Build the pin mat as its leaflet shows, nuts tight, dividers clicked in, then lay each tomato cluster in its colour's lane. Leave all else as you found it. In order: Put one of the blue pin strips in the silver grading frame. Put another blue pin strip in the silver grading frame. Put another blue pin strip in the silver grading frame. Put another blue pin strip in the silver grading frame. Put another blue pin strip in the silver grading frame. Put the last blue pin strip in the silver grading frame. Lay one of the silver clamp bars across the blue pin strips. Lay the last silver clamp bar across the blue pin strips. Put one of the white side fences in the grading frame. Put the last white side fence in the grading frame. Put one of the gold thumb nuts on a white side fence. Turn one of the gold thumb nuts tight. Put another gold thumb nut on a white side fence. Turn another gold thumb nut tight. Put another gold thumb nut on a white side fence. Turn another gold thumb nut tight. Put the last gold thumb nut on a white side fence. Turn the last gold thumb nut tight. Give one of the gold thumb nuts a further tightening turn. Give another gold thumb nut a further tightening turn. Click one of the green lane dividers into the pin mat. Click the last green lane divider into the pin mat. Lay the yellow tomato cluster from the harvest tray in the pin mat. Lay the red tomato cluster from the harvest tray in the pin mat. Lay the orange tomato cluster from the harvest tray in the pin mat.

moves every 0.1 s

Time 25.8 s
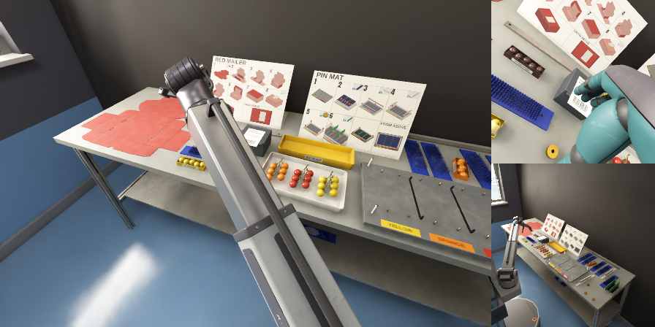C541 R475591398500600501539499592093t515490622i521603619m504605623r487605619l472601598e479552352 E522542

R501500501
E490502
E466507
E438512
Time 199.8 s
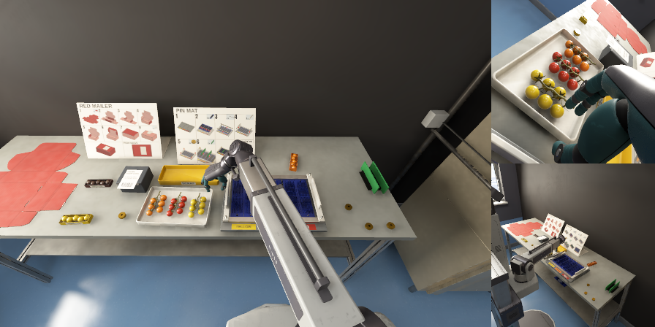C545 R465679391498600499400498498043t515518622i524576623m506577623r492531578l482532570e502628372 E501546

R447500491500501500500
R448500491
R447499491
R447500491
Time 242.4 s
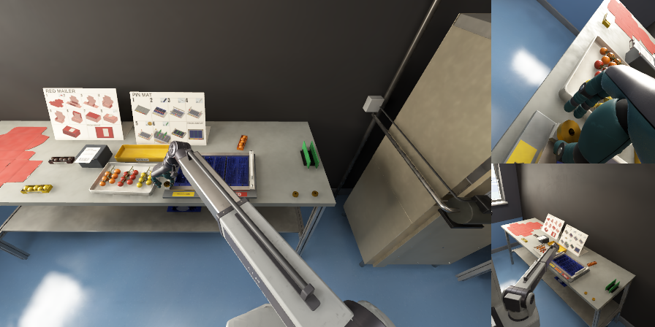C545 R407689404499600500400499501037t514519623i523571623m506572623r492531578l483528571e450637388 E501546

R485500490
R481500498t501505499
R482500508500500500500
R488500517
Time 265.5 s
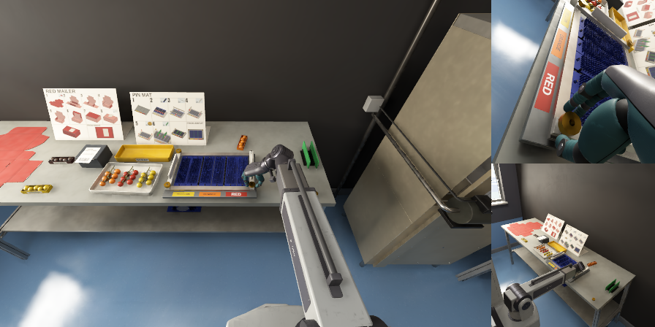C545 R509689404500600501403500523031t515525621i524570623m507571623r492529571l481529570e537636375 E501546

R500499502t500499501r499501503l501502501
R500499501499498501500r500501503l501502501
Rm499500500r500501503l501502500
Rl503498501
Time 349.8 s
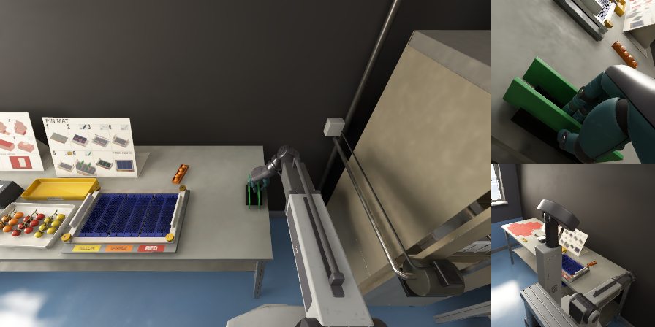C545 R516695402500600500400500500014t515534622i524563623m506562623r491531578l481532571e544641381 E501546

Rt500505500i500496499m500495500
Rt500504500i500495499m500495500
Rt500504500i500497499m500495500
Ri500499500m500495500
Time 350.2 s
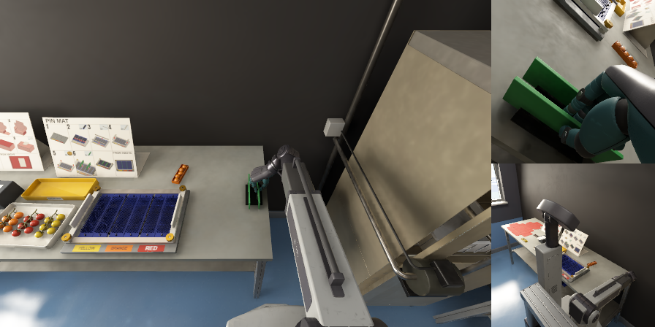C545 R516695402500600500400500500004t515538623i524557622m506557623r491531578l481532571e544641381 E501546

Rt500500499i500499500m500500499
R501500500i500501500
Ri500499500
Ri500496499
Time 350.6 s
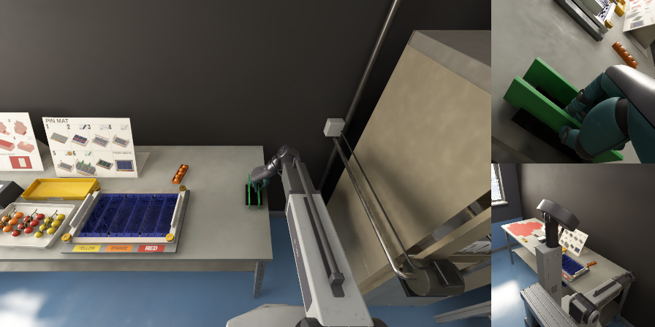C545 R516695402500600500400500500005t515537622i524558622m506557623r491531578l481532571e544641381 E501546

hold
Ri500499500
Rt502515495i499495499m500494498r500500498l501500498
Rt504527487i497489496m499488494r500499496l502499496
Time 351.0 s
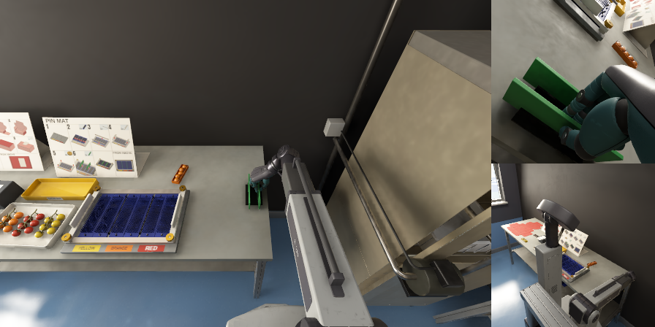C545 R516695402500600500400500500003t515538622i524556621m506556622r491531578l481532570e544641381 E501546

Rt506535480i496483493m499483491
Rt505532481i496482493r500499496l502500496
Rt506532480m499483490r500499496l502500496
Rt506532481r500499496l502500496
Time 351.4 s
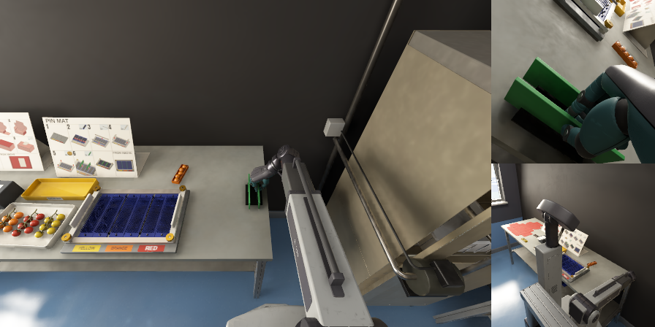C545 R516695402500600500400500500000t514540621i521555621m504555622r492530573l483531565e544641381 E501546

Rr500499496l501499496
Rm498484491r500499496l501499496
Rt506533480l501499503
Ri499483493
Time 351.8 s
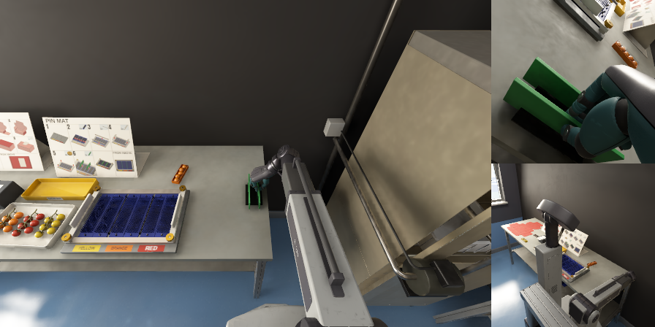C545 R516695402500600500400500500000t514540621i521555621m507555622r492529570l484530562e544641381 E501546

hold
Rl501500505
Ri496482492
Ri495482492l501500505
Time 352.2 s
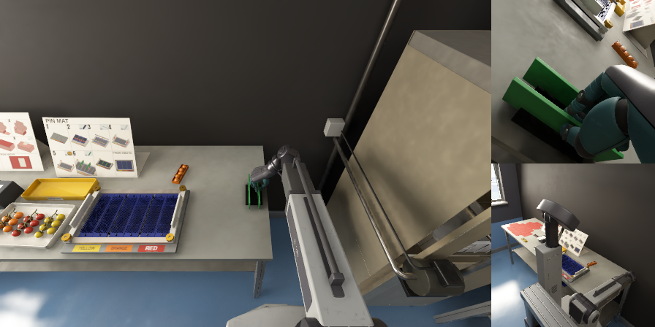C545 R516695402500600500400500501000t515540621i522555621m507555622r492529572l484529564e544641381 E501546

hold
hold
hold
hold
R501488501
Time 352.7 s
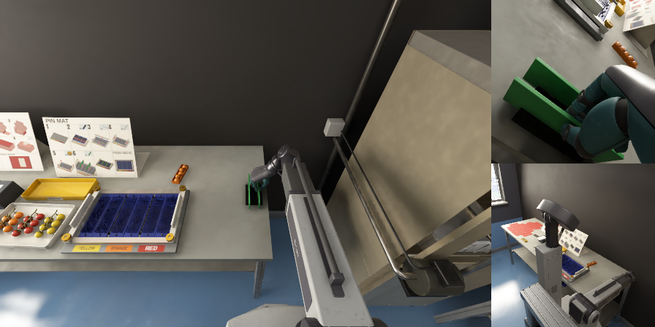C545 R516695402500600500400500500000t514540621i522555621m507555622r492529572l483528566e544641381 E501546

R501475501
R501469500
R500466500
R496466500
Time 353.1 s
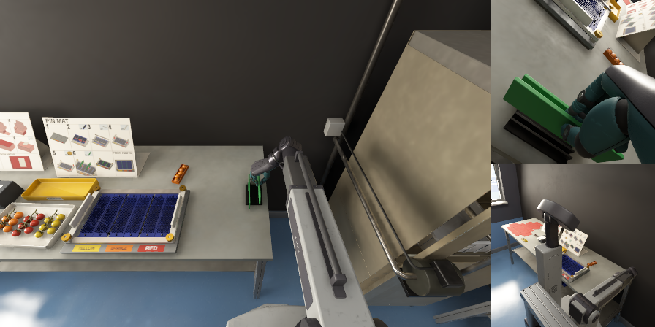C545 R516682402500600501400500501000t514540621i522555621m507555622r492529571l483528566e544630381 E501546

R489470498
R474479495
R460488492
R452495490
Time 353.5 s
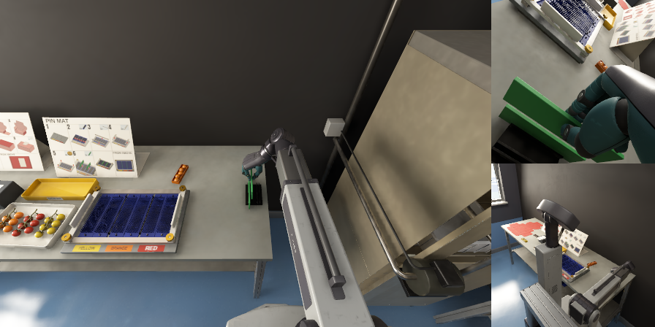C545 R505672400500600500400500500000t514540621i522555621m507555622r492529571l483528566e534622378 E501546

R449498490
R448499490
R449499490
R449500489
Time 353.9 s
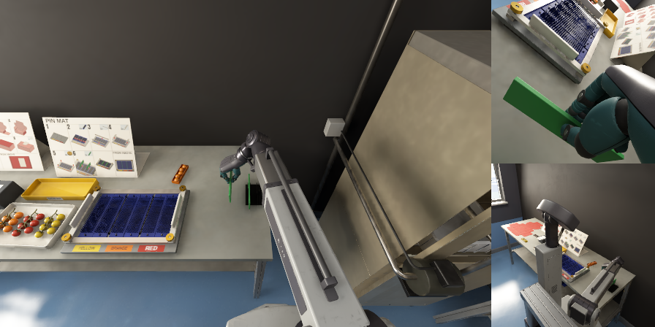C545 R482672395501600500400501500000t514540621i522555621m507555622r492529571l483528566e515621375 E501546

R448500489
R448499490
R449499490
R449500490
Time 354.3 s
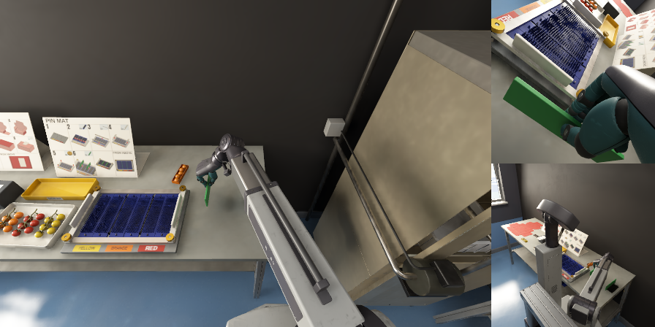C545 R458672390501600500400501500000t514540621i522555621m507555622r492529571l483528566e496621371 E501546

R449500490
R449500490
R448499490
R448499490
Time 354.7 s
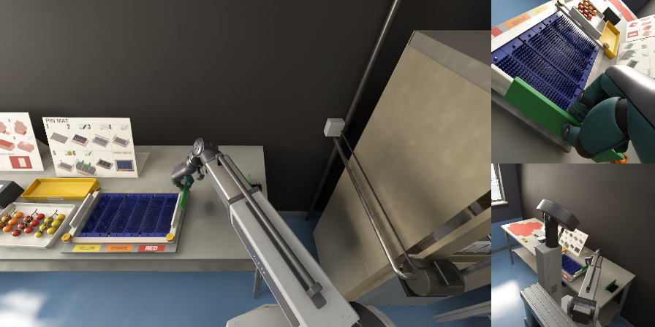C545 R435672386501600500400501500000t514540621i522555621m507555622r492529571l483528566e476621368 E501546

R448500490
R449500490
R449499490
R448499490
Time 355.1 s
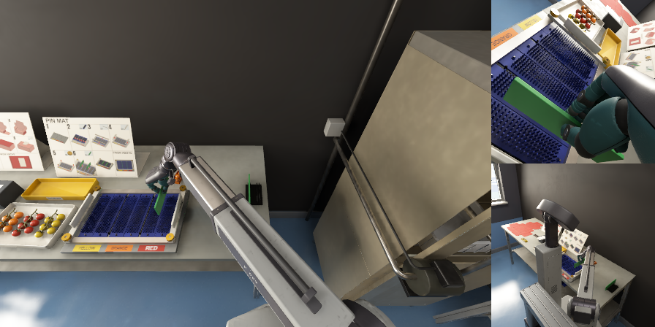C545 R412671381500600500400500500000t514540621i522555621m507555622r492529571l483528566e456621365 E501546

R448500490
R449500490
R449499490
R448499490
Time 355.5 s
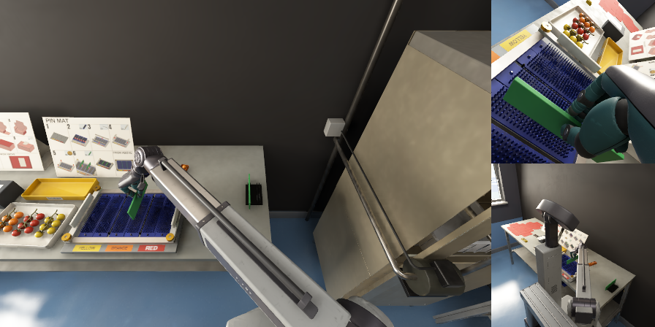C545 R392671377500600500400500500000t514540621i522555621m507555622r492529571l483528566e435621363 E501546

R449500491
R452502491
R457504492
R472512495
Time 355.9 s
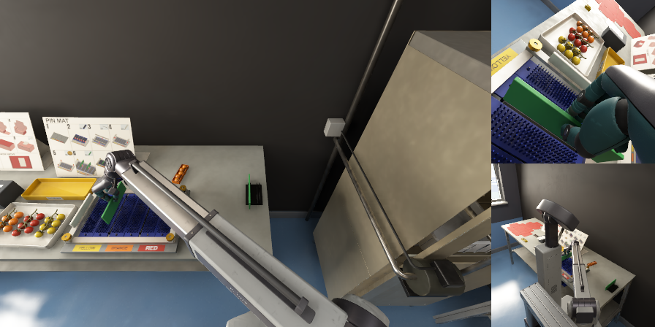C545 R368672372500600500400500500000t514540621i522555621m507555622r492529571l483528566e415622360 E501546

R487520499
R497522501
R500520501
R501511501
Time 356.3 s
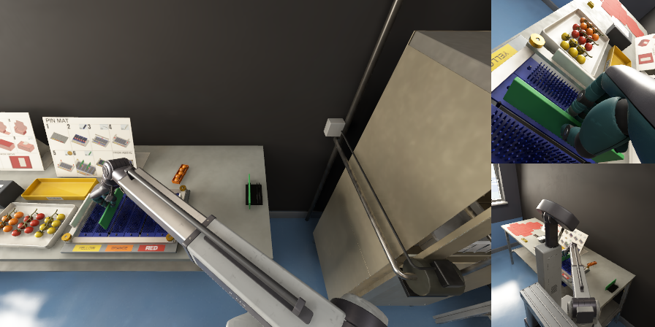C545 R364680372500600500400500500000t514540621i522555621m507555622r492529571l483528566e412630360 E501546

R501504501
hold
hold
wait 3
R502501502499500501500
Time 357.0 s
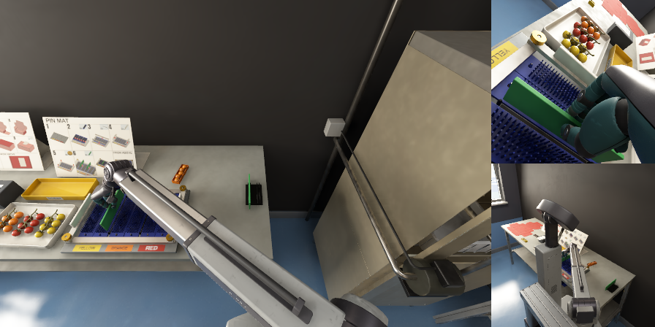C545 R364682372500600500400500500000t514540621i522555621m507555622r492529571l483528566e412631360 E501546

R502504502499500502500
R501505502
R501504502
R501504501
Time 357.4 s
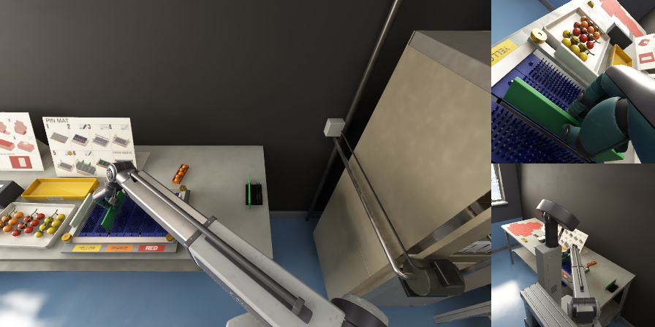C545 R364684372498600499400498500000t514540621i522555621m507555622r492529571l483528566e413633360 E501546

R501505501
R501505501
R501504501
R501504500
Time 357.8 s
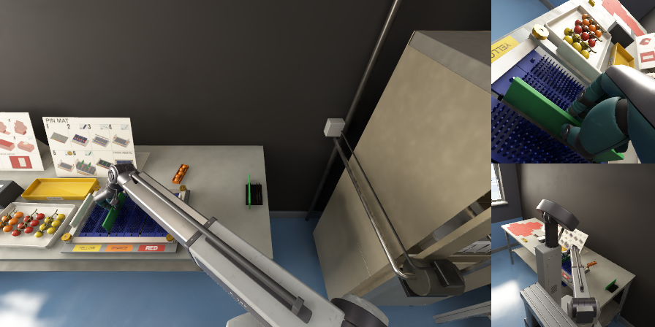C545 R364687372498600499400498500000t514540621i522555621m507555622r492529571l483528566e413635361 E501546

R501504500
R501503501
R501503501
R501503501
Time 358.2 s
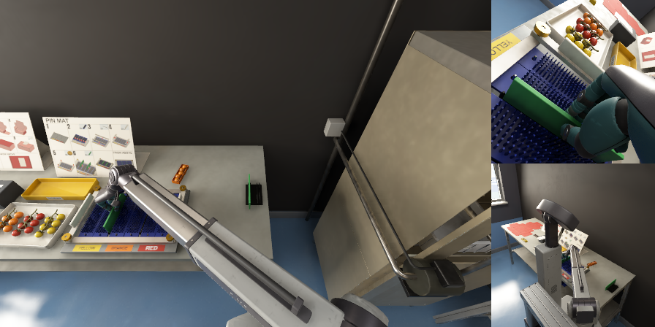C545 R364689372498600499400498500000t514540621i522555621m507555622r492529571l483528566e413637360 E501546

R501502501
hold
hold
R501503501
R501505501
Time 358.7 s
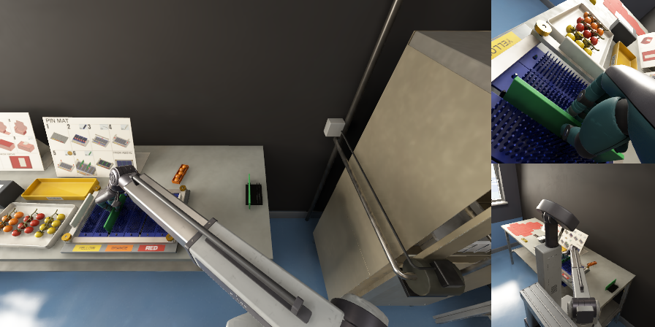C545 R364689372498600499400498500000t514540621i522555621m507555622r492529571l483528566e412638361 E501546

R501507501
R501509501
R501510501
R501510500
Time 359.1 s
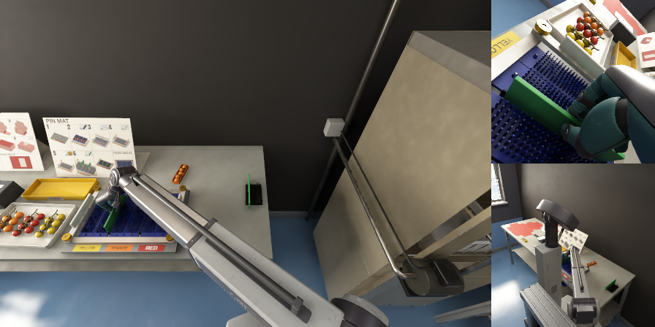C545 R363690373497600500400497501000t514540621i522555621m507555622r492529571l483528566e412638361 E501546

hold
R501510501
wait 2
R501506501
R501501500
R501498500
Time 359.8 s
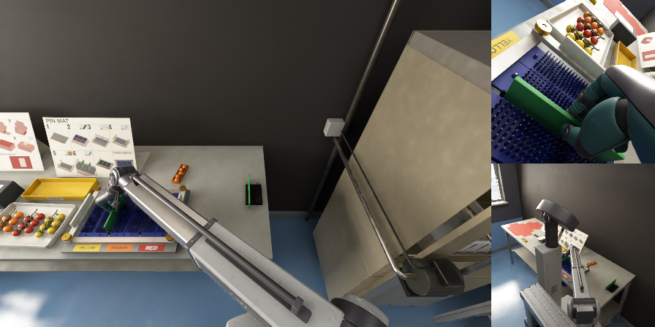C545 R363689372498600499400498500000t514540621i522555621m507555622r492529571l483528566e412638361 E501546

R502495501
R502494501
hold
hold
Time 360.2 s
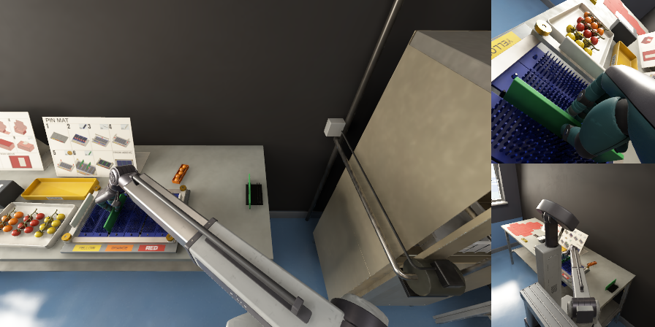C545 R364689372498600499400498500000t514540621i522555621m507555622r492529571l483528566e413637360 E501546

R501496500t502518492i499490497m499492496r500500498l500500502
R501497500t500499500i500499500m500499500r500501500l500501500
R501498500i500501500m500501500r500500501l501500500
Rr500500501l501500500
Rt500500499i500501500m500501499r500499500
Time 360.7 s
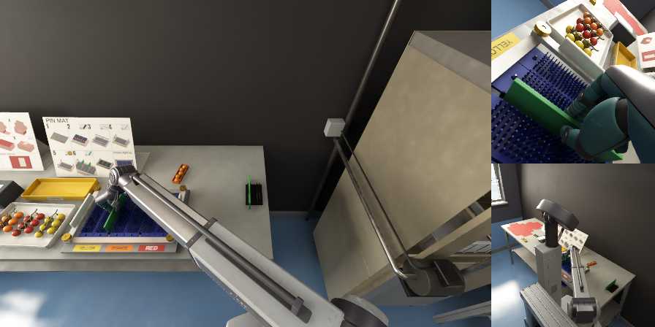C545 R364689372498600499400498500004t514538622i522557622m508557623r492529572l482528566e413637360 E501546

R501500501
Rt500495499i500505500m500505499
Rt501493500i501509501m499505500r499501502l500501501
Rt501494501i501507501m499504501r499502504l500503503
R501498501m499502501r499502505
